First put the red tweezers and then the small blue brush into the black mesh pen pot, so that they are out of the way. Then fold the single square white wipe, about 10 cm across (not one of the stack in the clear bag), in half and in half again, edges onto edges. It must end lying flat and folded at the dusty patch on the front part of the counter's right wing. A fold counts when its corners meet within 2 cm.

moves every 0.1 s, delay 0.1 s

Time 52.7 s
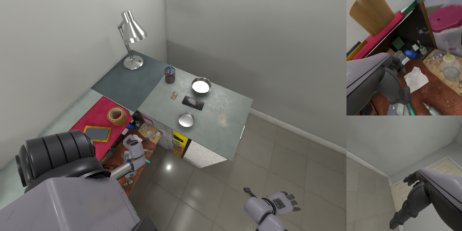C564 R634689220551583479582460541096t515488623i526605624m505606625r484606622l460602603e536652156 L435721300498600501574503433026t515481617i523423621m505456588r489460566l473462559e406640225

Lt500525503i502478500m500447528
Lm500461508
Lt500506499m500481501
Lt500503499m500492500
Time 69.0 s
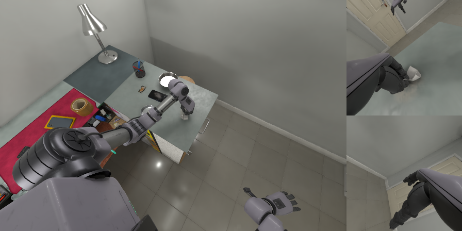C563 R629686222551583479583460540096t515488623i526605624m505606625r484606622l460602603e530649159 L521686347493600505415491553000t514457622i521445625m505446624r488457556l472460551e454641300

Lt501515502i501490500m500489501r500501506l500501505
Lt500511501i501493500m500493500r500500505l500500505
Lt500504500m500498500
hold
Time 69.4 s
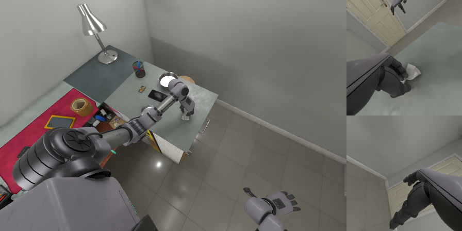C563 R629686222551583479583460540096t515488623i526605624m505606625r484606622l460602603e530649159 L521686347493600505415491553020t515470624i522436625m505435625r489460564l473462557e454641300

hold
hold
L500498500t500501500i500499500m500499500
L500490500t500505500i500496500m500495500
L500481501t500508500i501492500m500492500
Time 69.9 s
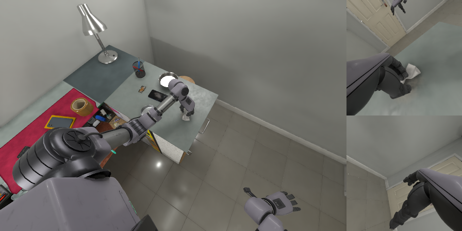C563 R629686222551583479583460540096t515488623i526605624m505606625r484606622l460602603e530649159 L521686347493600505415491553021t515471624i522435625m505436625r489460566l473462560e454641300

L500478500500496500500t500509500i501491500m500491500
L501481498500491499500
L501488497500482499500i500497500
L501493497500473498500
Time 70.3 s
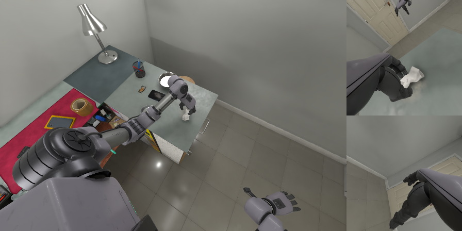C563 R629686222551584479583460540096t515488623i526605624m505606625r484606622l460602603e530649159 L521677347493600505412492547039t515480624i523426625m505426625r489460566l473462560e452641300

L500495497500469497500
L500495497500466497500
L501495497501466497500
L502495496501467497500
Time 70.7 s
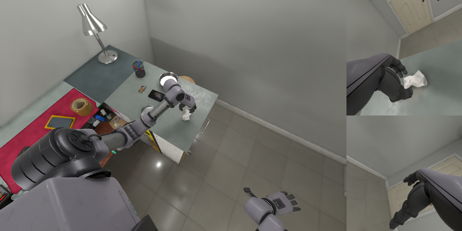C563 R629686222551584479583460540096t515488623i526605624m505606625r484606622l460602603e530649159 L521675346495600502400495505040t515481624i523425625m505425625r489460566l473462560e446645293

L501495496501467497500
L501496496501467497500
L501496496501468498500
L501496496500469498500
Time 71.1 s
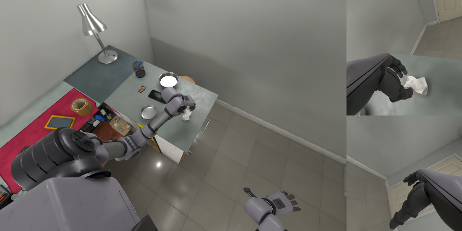C563 R629686222551584479583460540096t515488623i526605624m505606625r484606622l460602603e530649159 L522672344499600501409500458040t515481624i523425625m505425625r489460566l473462560e447649280

L501496497500475498500
L501497498501482499500
L501499499501491500500
L501500499
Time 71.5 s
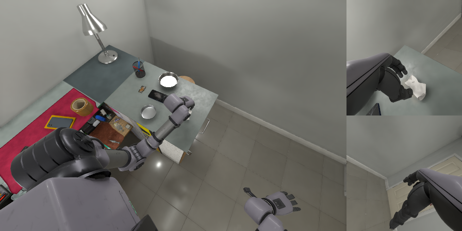C563 R629686222551583478583460540096t515488623i526605624m505606625r484606622l460602603e530649159 L522671343502600501431502427040t515481624i523425625m505425625r489460566l473462560e454651269

hold
hold
hold
hold
L502513501
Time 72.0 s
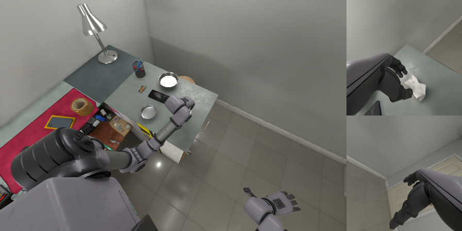C563 R629686222551583479583460540096t515488623i526605624m505606625r484606622l460602603e530649159 L522671343502600502433502426040t515481624i523425625m505425625r489460566l473462560e455651268

L505525503501500500500
L504526502
L502520502
L499515502
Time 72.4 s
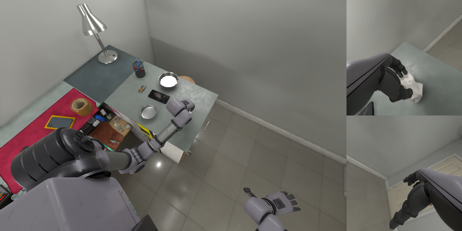C563 R629686222551583478583460540096t515488623i526605624m505606625r484606622l460602603e530649159 L524679344502600502433503426040t515481624i523425625m505425625r489460566l473462560e454651267

L498511503
L496507503
L496505503500500499500
L495504503
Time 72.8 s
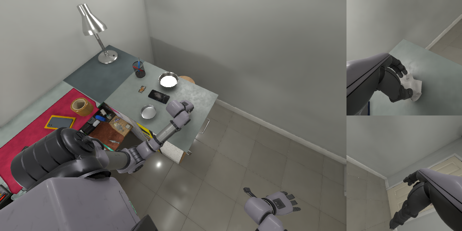C563 R629686222551583479583460540096t515488623i526605624m505606625r484606622l460602603e530649159 L523684345502600503433503426040t515481624i523425625m505425625r489460566l473462560e452651267

L495504502
L496505502
L498505502
hold
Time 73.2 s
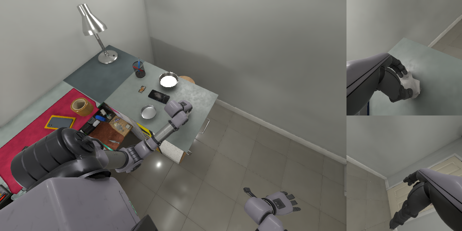C563 R629686222551584479583460540096t515488623i526605624m505606625r484606622l460602603e530649159 L521686346502600502433503426040t515481624i523425625m505425625r489460566l473462560e450651268

hold
L500500500
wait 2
L499503500
L500506500
L500508500
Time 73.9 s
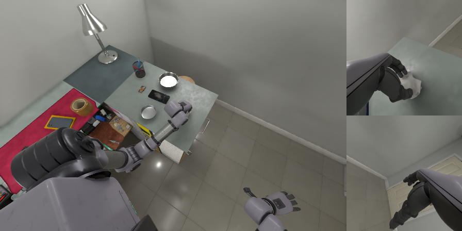C563 R629686222551583479583460540096t515488623i526605624m505606625r484606622l460602603e530649159 L521686346503600503433504426041t515481624i523425625m505425625r489460566l473462560e449651268

L499510499
L498511498
L498512498t500492500i500503500m500503500r500500499l500500499
Lt501486499i500506500m500506499r500500497l500500497
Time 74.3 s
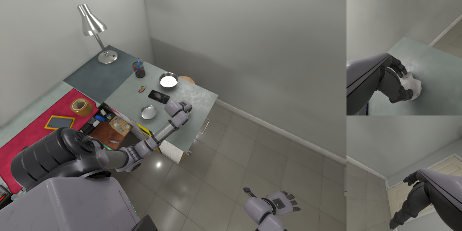C563 R629686222551583479583460540096t515488623i526605624m505606625r484606622l460602603e530649159 L521686347502600502433503426043t515483624i523425625m505425625r489460566l473462560e450651269

L498512497t501481497i499508499m500507498
Lt501485498r500500497
Lt501494500m500503500r500500497l500500498
Lt500502502i500501501l500500498
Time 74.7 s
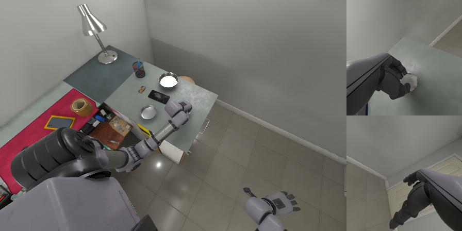C563 R629686222551584479583460539096t515488623i526605624m505606625r484606622l460602603e530649159 L522687347503600503433504426018t516466621i522433624m505433623r489460562l473462557e450651269

Lt500506502i500499501m500500501r500500497l500500498
Lt499506502i500500501m500500501r500499498l500499498
L499501498500500500500t499507502r500499499
L498502497t499507502i500499501r500499501l500499500
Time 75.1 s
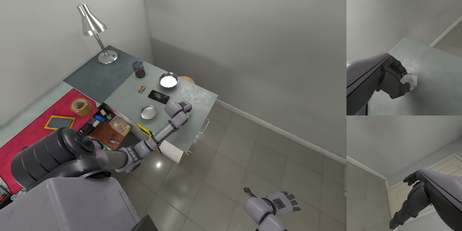C563 R629686222551583479583460539096t515488623i526605624m505606625r484606622l460602603e530649159 L522687347503600503433505426017t516466622i522434624m505434624r488459559l473462554e449651268

L497503497499500501500r500500503l500500502
L498500498
L499496498499499501500r500501503l500501502
L500488497500496501500t500503501l500501502
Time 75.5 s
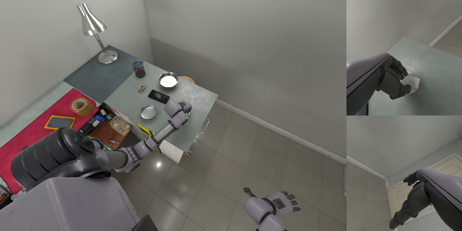C563 R629686222551583479583460540096t515488623i526605624m505606625r484606622l460602603e530649159 L521686346503600502433503426023t515471623i522433625m505433625r489459562l473462556e449651268

L502480496500494501500r500501502
L503478495499493501500t500504501i500498500m500498501r500500503l500500503
L502479495498493501500t500506501i501494500m500494501r500500503
R500500500 L499506502501502500500t500507500i501493500m500493500
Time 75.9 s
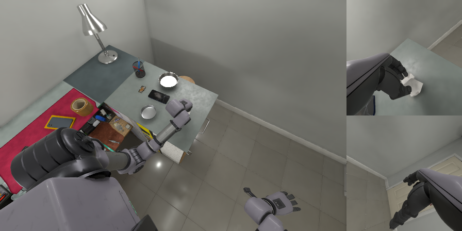C563 R629686222551583478583460540096t515488623i526605624m505606625r484606622l460602603e530649159 L521678344501600501440502420027t515474624i522432625m505432625r489460565l473462558e453651266

Lm500494500
Lm500497500
hold
Lt500501500
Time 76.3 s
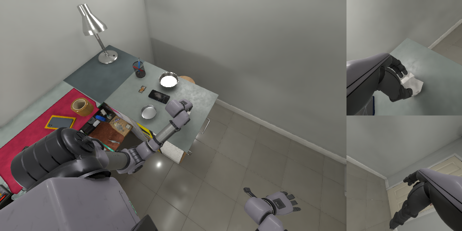C563 R629686222551583479583460540096t515488623i526605624m505606625r484606622l460602603e531649159 L521681345502600503437503422039t515480624i523426625m505426625r489460566l473462559e452651267

L500501500500496500500t500497500i500502500m500502500
L502501502499484500500t500495500i500505500m500505500
L505500503499473500500
L507500503499469500500t500496500i500505500m500505500
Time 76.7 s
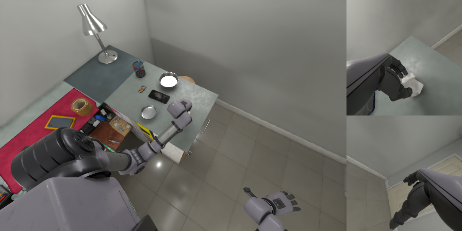C563 R629686222551583478583460540096t515488623i526605624m505606625r484606622l460602603e531649159 L522681346501600502450502413034t515477624i523429625m505429625r489460566l473462559e455651265

L505502502500473500500t500497500i500505500m500505500
L503507502500484501500t500499500i500501500m500501500
L502511501t500495499i500503499m500503499r500500499
L501511501500499500500t500499500i500501500m500501500r500501500
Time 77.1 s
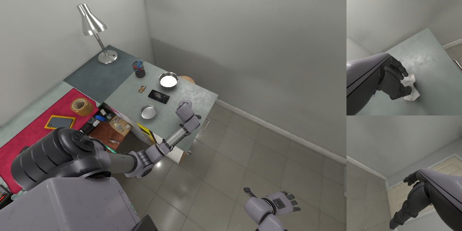C563 R629686222551583478583460540096t515488623i526605624m505606625r484606622l460602603e530649159 L523683347500600501479501402026t515474624i522433625m505433625r489460566l473462559e463649263

L500510500t500498500m500502500
Lt501492498i500504499m500504499r500500498l500500498
L500502500t500500501i500500501m500500501r500499500l500501500
Lt500497500i500502500m500502500
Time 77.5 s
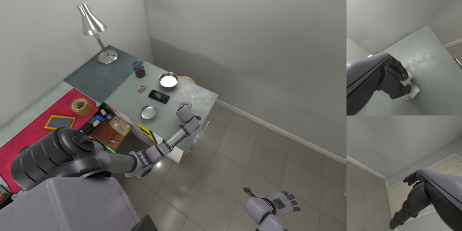C563 R629686222551584479583460540096t515488623i526605624m505606625r484606622l460602603e530649159 L524686347501600501480501402018t515469623i522436625m505436625r489460565l473462558e463649263

Lt500494499i500504499m500504499r500499498l500500498
Lr500500497
Lt500495499i500504499r500500497
Li500501500m500501500r500500497l500500498
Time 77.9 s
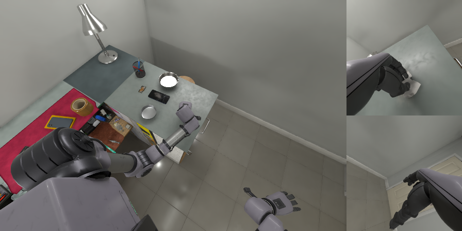C563 R629686222551583479583460540096t515488623i526605624m505606625r484606622l460602603e530649159 L524686347501600501480502402009t516463623i522439624m505440624r489459563l473462557e463649263

Lt500502501i500500501r500500497l500500498
Lt500503501l500499498
Lt500503501m500499501
L500502500m500500501r500500501l500499501
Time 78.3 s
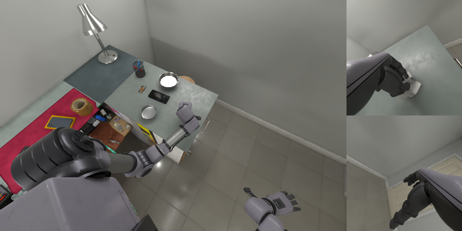C563 R629686222551583479583460540096t515488623i526605624m505606625r484606622l460602603e530649159 L524686347501600501480502402010t515465623i522440625m505440624r489459560l473462554e463649263

Lr500500502l500500502
L500503500r500500503
Lt500501500l500501502
Lr500500502
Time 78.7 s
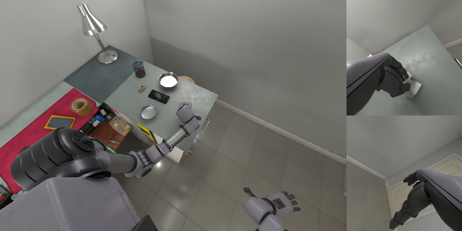C563 R629686222551583479583460540096t515488623i526605624m505606625r484606622l460602603e530649159 L524686347501600502480502402011t515466624i522440625m505440625r489459562l473462556e463649263

hold
Lr500500501l500500501
hold
Lt500502501i500499500m500499500r500500501
Lt500506501i500495501m500495501l500500501
Lt500510501i501490501m500490501r500501502
Lt500512501i501490500m500489500l500500502
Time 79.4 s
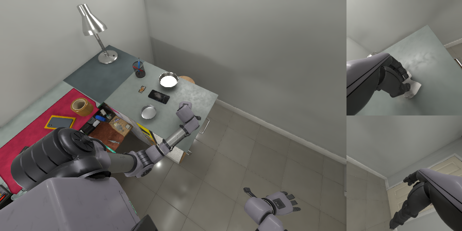C563 R629686222551583479583460540096t515488623i526605624m505606625r484606622l460602603e530649159 L524686347501600502480502402013t515466624i522439625m505439625r489459564l473462558e463649263

Lt500511501i501491500m500490500l500500501
Lt500510501m500493500
L499504498t500509500i500498500m500498500
Lm500501500
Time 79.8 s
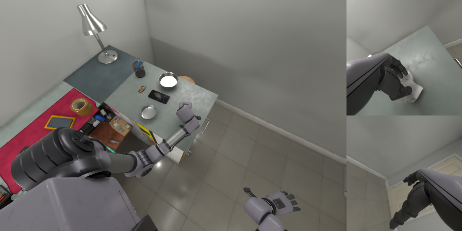C563 R629686222551583479583460540096t515488623i526605624m505606625r484606622l460602603e530649159 L524686347501600502480502402034t515476624i523428625m505427625r489460566l473462560e463649263

Lt500506500i500501500
L499503498t500503501m500501500
Lt500493499i500504499m500503499r500499499l500500499
Lt501484498i499507499m500506498r500500497l500500497
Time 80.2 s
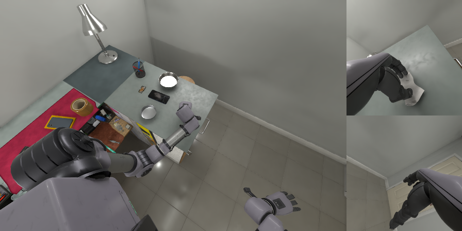C563 R629686222551583479583460540096t515488623i526605624m505606625r484606622l460602603e530649159 L524686347501600501480502402038t515481624i523428625m505428625r489460566l473462560e463649263

Lt501479495i499509498m500508497
Lt501486497m500506498r500500497
Lt500496500i500503500m500503500r500500497l500500498
Lt500504502i500500501m500500501l500500498
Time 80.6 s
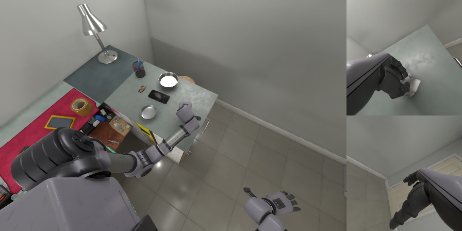C563 R629686222551584479583460540096t515488623i526605624m505606625r484606622l460602603e530649159 L524687347501600501480502402012t516462620i522437623m505435623r489460563l473462557e463649263

Lt500506503i500498501m500499502r500500497l500500498
Lt500505502i500499501l500500498
Lm500500501r500499498l500499498
Lr500498500l500499499
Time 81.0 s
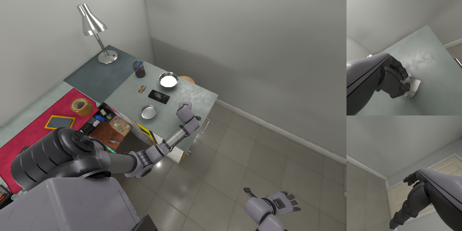C563 R629686222551583479583460540096t515488623i526605624m505606625r484606622l460602603e530649159 L524687347501600502480502402015t516465622i522436624m505435624r489460559l473462554e463649263

L500500500t500501501i500501500m500501500r500499502l500499501
L500499499t500495499i500504499m500504499
Lt501488496i499507498m500507498r500499500l500499500
L500499500t501485495i499508498m500508497r500499498l500499498
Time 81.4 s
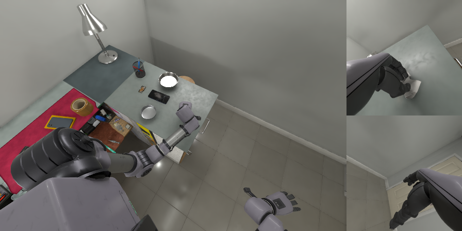C563 R629686222551583479583460540096t515488623i526605624m505606625r484606622l460602603e530649159 L524686347501600501480501402014t516466623i522438624m505436624r488459560l473461554e463649263

Lt501488496m500506498
Li500504499m500504499r500499497l500499498
Li500505498m500504499
Lt501492497i500506498m500504499l500500499
